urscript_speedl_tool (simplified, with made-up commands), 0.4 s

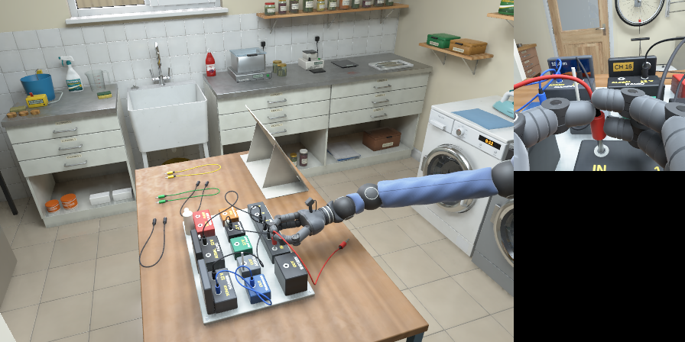R 24 765 923, -92 10 -38, -36 14 92, 1, tips 0 -15 159, 15 2 160, -15 15 161. Base. Camera 871, -2 50 87, 100 3 0

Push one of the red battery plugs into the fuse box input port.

speedl(in_tool([-0.015, 0.003, 0.001, 0.00, -0.01, 0.00]), a=5)
rq_move(255)
set_thumb([0.000, 0.000, 0.000])
set_index([0.000, 0.000, 0.000])
set_middle([0.000, 0.000, 0.000])
set_base([0.000, 0.000, 0.000])
